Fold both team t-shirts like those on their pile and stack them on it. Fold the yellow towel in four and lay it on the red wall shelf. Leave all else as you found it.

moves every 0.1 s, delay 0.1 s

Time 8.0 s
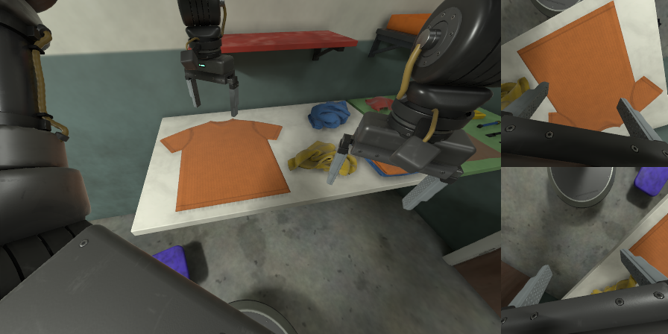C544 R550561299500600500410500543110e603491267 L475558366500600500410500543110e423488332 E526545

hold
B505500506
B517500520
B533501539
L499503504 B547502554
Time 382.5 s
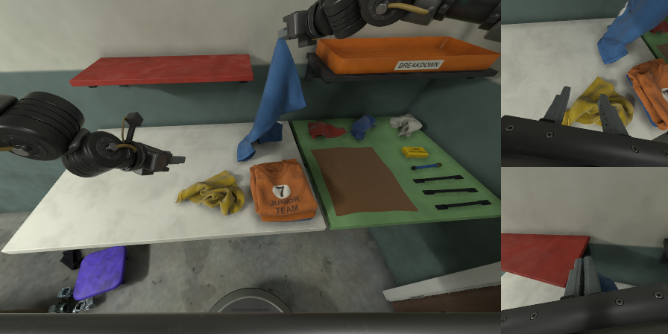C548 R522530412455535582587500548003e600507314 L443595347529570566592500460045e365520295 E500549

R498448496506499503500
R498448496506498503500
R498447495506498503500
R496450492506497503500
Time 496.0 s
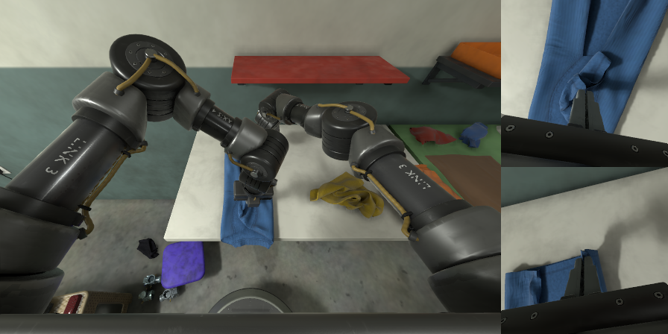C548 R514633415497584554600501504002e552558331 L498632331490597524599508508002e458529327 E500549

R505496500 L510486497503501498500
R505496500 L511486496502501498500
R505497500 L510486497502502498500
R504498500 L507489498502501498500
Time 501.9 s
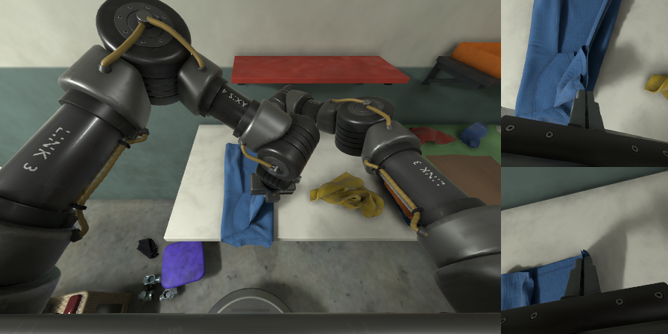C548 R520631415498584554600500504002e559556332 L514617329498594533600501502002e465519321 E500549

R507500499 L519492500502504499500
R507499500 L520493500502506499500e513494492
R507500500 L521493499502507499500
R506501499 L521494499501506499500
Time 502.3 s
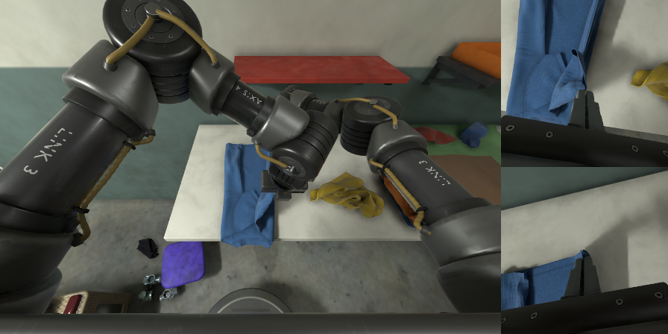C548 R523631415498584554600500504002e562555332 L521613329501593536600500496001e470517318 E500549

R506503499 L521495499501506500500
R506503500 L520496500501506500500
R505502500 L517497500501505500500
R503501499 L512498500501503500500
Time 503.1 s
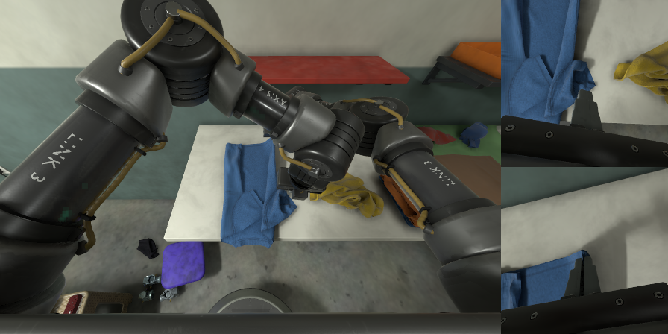C548 R526632415497584554600501504002e565556332 L531611328505593537599500486000e477516315 E500549

hold
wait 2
L502507500498501499514
L504515501497501498500
R500500500 L506524503495501498500
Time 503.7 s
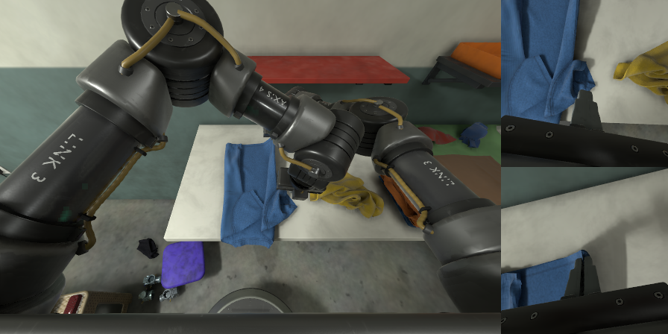C548 R526632415497584554600501504002e565556332 L532612328506593537599500486000e477517315 E500549

L507528505493501497526
L509531505492501496500e492536515
L509531505491501496506e492538514
L509530503491502497500e495534510
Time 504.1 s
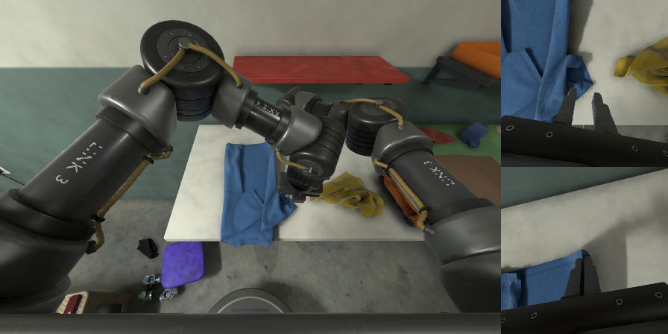C548 R526632415497584554600501504002e565556332 L534622330509595528599495485026e475527319 E500549

L508528502492502498500
L507525501493501499500
L506524501494500499500
L505522501494500500500
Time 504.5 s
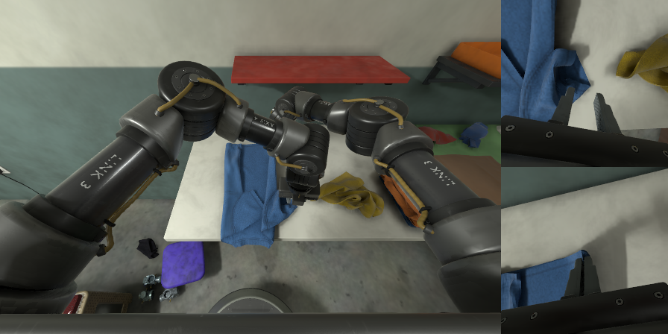C548 R526632415497584554600501504002e565556332 L538633331513598517598490484032e474538322 E500549

L503521499495501500500
L502517498497501500500
L500513499
L500508500
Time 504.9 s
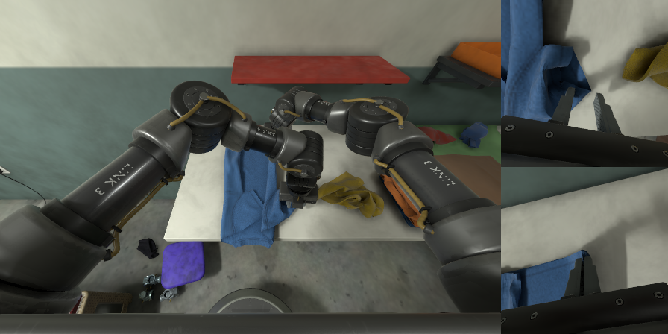C548 R526632415497584554600501504002e565556332 L539642331512599510598489484032e476545322 E500549

L500505501500500500494
L499503500
L498501500500500500489
L497501500
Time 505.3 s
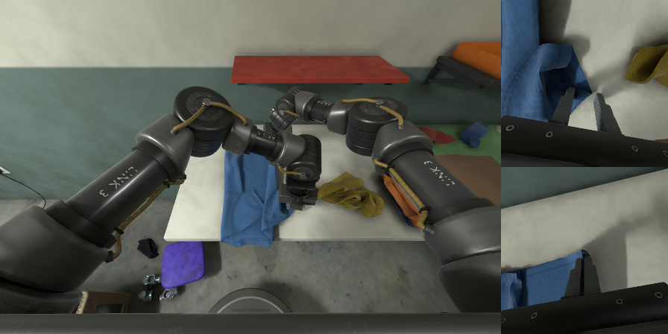C548 R526632415497584554600501504002e565556332 L539644331513599510598489484029e476547322 E500549

L497500500500500500495
L496500500
L496500500500500500495
L496500501
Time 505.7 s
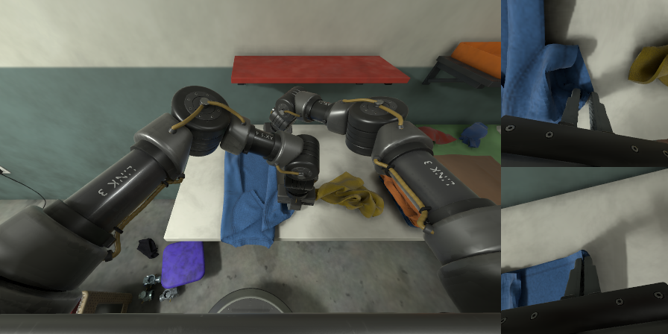C548 R526632415497584554600501504002e565556332 L538644331513599510598489484016e475547323 E500549

L496500501500500500497
L496500500
L497500500500500500495
L498500500
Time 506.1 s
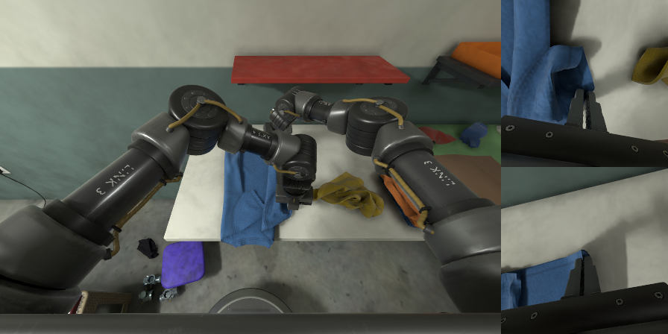C548 R526632415497584554600501504002e565556332 L536644331513599510598489483006e473547323 E500549

hold
L499500500
hold
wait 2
L501496500500499499500
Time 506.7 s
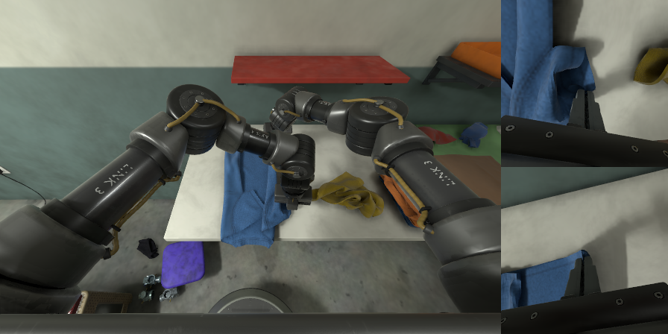C548 R526632415497584554600501504002e565556332 L536644331513599510598489483003e473547324 E500549

L501491499
L502483498501500498500
L502478496501500497500
L503476497502500497500
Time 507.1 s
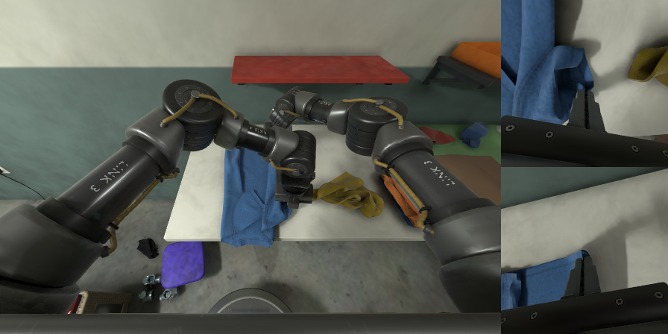C548 R526632415497584554600501504002e565556332 L536641331514598511598488484003e472545324 E500549

L503478498501500497500
L504478498501500497500
L504478497501500497500
L504478497502500496500
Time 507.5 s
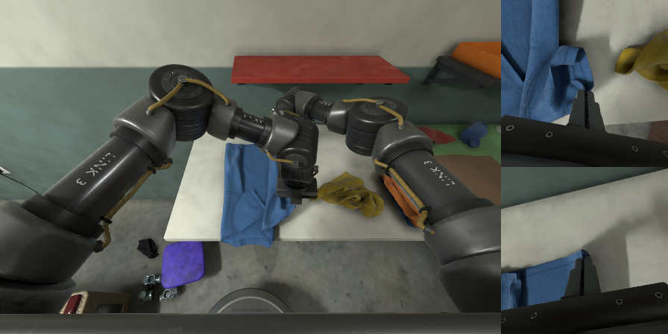C548 R526632415497584554600501504002e565556332 L538631330519597513597484484003e469539324 E500549

L505479498502500496500
L504479498502499496500e493485500
L502479497502499496500e494483499
L498478496502498496500
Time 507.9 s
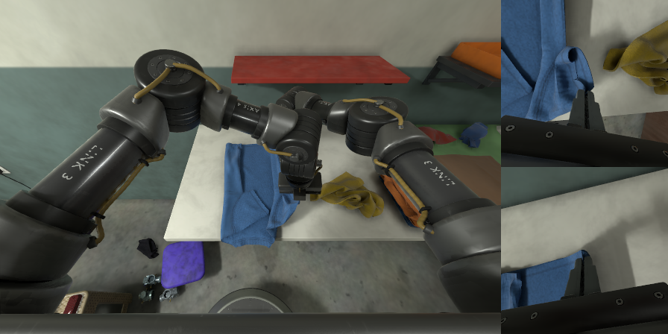C548 R526632415497584554600501504002e565556332 L539623329524596516596479484003e467534325 E500549

L496479497503498497500
L495482497502498498500
L495489497502499498500
L497495498501499499500
